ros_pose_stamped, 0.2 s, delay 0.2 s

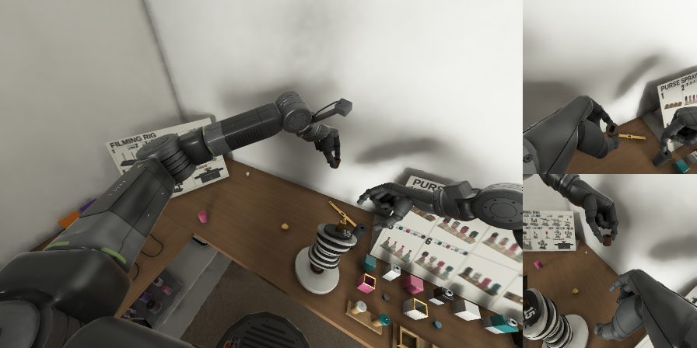R 428 -188 992, -20 50 -84, 93 37 0, 43, tips 15 7 125, 15 86 125, 7 44 74, -10 40 66, -22 39 59. L 541 -84 1065, -16 -47 -87, -95 33 0, 10, tips 15 -30 124, 15 -64 125, 7 -45 62, -10 -42 56, -22 -42 51. Base. Head 15 42. Camera 90 20 1397, 70 20 -69, 26 -97 -1
right_pose: {position: {x: 0.4279, y: -0.1882, z: 0.9924}, orientation: {x: -0.538, y: -0.795, z: -0.159, w: 0.233}}
right_gripper: {position: 0.0434}
right_thumb: {thumb_x: 0.0151, thumb_y: 0.0066, thumb_z: 0.1246}
right_index: {index_x: 0.0148, index_y: 0.0862, index_z: 0.1255}
right_middle: {middle_x: 0.0065, middle_y: 0.0439, middle_z: 0.0739}
right_ring: {ring_x: -0.0099, ring_y: 0.0401, ring_z: 0.0658}
right_little: {little_x: -0.0215, little_y: 0.0391, little_z: 0.0592}
left_pose: {position: {x: 0.5414, y: -0.0840, z: 1.0653}, orientation: {x: 0.560, y: -0.787, z: 0.151, w: 0.208}}
left_gripper: {position: 0.0102}
left_thumb: {thumb_x: 0.0152, thumb_y: -0.0295, thumb_z: 0.1241}
left_index: {index_x: 0.0150, index_y: -0.0644, index_z: 0.1255}
left_middle: {middle_x: 0.0069, middle_y: -0.0450, middle_z: 0.0622}
left_ring: {ring_x: -0.0103, ring_y: -0.0421, ring_z: 0.0559}
left_little: {little_x: -0.0218, little_y: -0.0417, little_z: 0.0507}
base: {forward: 0.0000, left: 0.0000, turn_left: 0.000}
head: {pan: 0.264, tilt: 0.724}

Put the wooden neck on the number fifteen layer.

right_pose: {position: {x: 0.4280, y: -0.1880, z: 0.9924}, orientation: {x: -0.538, y: -0.795, z: -0.159, w: 0.233}}
right_thumb: {thumb_x: 0.0157, thumb_y: 0.0068, thumb_z: 0.1246}
right_index: {index_x: 0.0146, index_y: 0.0865, index_z: 0.1254}
right_middle: {middle_x: 0.0065, middle_y: 0.0439, middle_z: 0.0740}
right_ring: {ring_x: -0.0099, ring_y: 0.0401, ring_z: 0.0659}
right_little: {little_x: -0.0213, little_y: 0.0391, little_z: 0.0593}
left_pose: {position: {x: 0.4623, y: -0.0886, z: 1.1061}, orientation: {x: 0.428, y: -0.866, z: 0.115, w: 0.230}}
left_gripper: {position: 0.0000}
left_thumb: {thumb_x: 0.0171, thumb_y: -0.0496, thumb_z: 0.1175}
left_index: {index_x: 0.0180, index_y: -0.0457, index_z: 0.1184}
left_middle: {middle_x: 0.0069, middle_y: -0.0451, middle_z: 0.0622}
left_ring: {ring_x: -0.0105, ring_y: -0.0423, ring_z: 0.0556}
left_little: {little_x: -0.0214, little_y: -0.0417, little_z: 0.0506}
head: {pan: 0.266, tilt: 0.724}
